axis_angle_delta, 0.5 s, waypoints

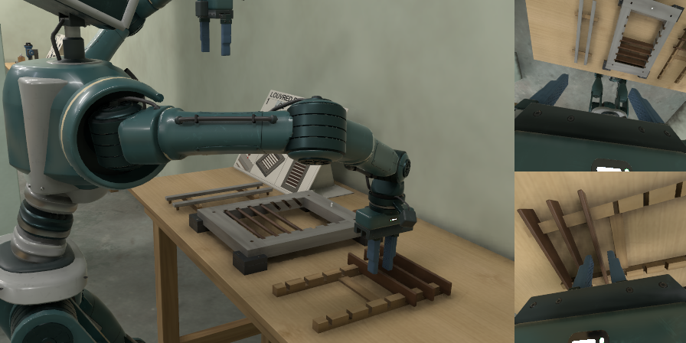R 528 -325 851, 0 1 -100, -100 1 0, 27. L 404 189 1242, 0 0 -100, 0 -100 0, 110. Base. Camera -176 -1083 1344, 46 84 -29, 88 -48 1

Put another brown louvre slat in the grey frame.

right position: 0.2 0.0 -1.5; rotation: -0.12 -0.37 0.92 0.6; gripper: 2.0
left position: 0.0 0.0 0.0
base: 0.0 0.0 0.0
